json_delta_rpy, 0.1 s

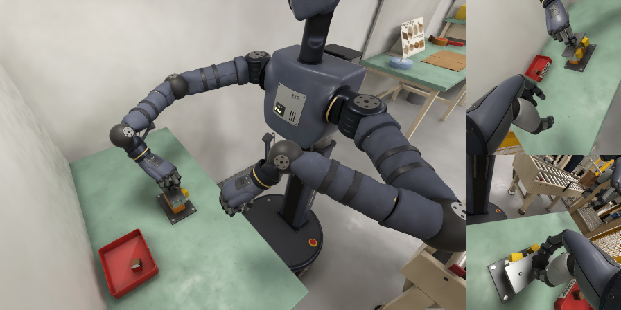R 564 -94 122, 0 0 -100, -55 83 0, 25, tips 15 27 124, 24 69 126, 6 64 125, -10 40 59, -21 40 53. L 466 167 201, 0 0 -100, -84 54 0, 22, tips 15 -21 124, 16 -73 125, 7 -43 74, -10 -40 66, -22 -39 59. Base. Camera 688 466 737, -43 -60 -68, -81 59 -1

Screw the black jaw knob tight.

{"right": {"rotation": {"roll": -0.1, "pitch": 0.0, "yaw": -7.1}, "grip": 0.10}}
